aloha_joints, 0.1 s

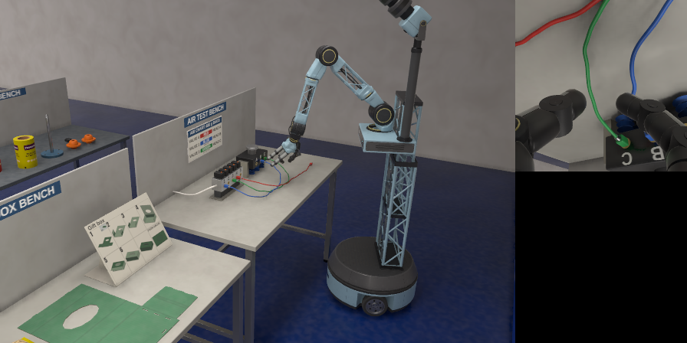R joints -7 42 7 124 -81 28 58, 632 21 129, 23 -35 -91, 85 53 1, 28, tips 0 -27 176, 30 123 159, 0 25 178, -30 122 160. Torso joints 679. Base. Camera 537 3015 1247, 9 -92 -37, -99 -10 2
[-0.127, 0.727, 0.120, 2.164, -1.420, 0.490, 1.006, 0.18, 0.000, -0.027, 0.176, 0.030, 0.123, 0.159, 0.000, 0.025, 0.178, -0.030, 0.122, 0.160, 0.679, 0.000, 0.000, 0.000]

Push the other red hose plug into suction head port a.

[-0.085, 0.716, 0.087, 2.219, -1.414, 0.481, 1.096, 0.18, 0.000, -0.026, 0.176, 0.030, 0.126, 0.157, 0.000, 0.025, 0.178, -0.030, 0.126, 0.155, 0.678, 0.000, 0.000, 0.000]
